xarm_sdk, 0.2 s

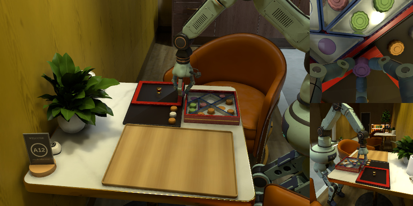R 500 -73 821, 1 0 -100, 86 51 1, 25, tips 0 -20 147, 18 11 146, -18 11 146. Base. Camera 216 1231 1538, 26 -82 -50, -96 -29 -2
arm.set_servo_cartesian([500.5, -73.3, 821.5, 179.6, 0.2, 120.7])
arm.set_gripper_position(149)
arm.move_thumb(0.0, -19.8, 146.7)
arm.move_index(17.7, 10.6, 146.1)
arm.move_middle(-18.0, 10.7, 146.2)
base.move(0.0, 0.0, 0.0)

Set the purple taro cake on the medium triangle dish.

arm.set_servo_cartesian([470.5, -105.6, 822.5, 180.0, -0.3, 116.7])
arm.set_gripper_position(61)
arm.move_thumb(0.0, -14.5, 144.4)
arm.move_index(11.5, 6.8, 143.2)
arm.move_middle(-11.4, 7.0, 143.3)
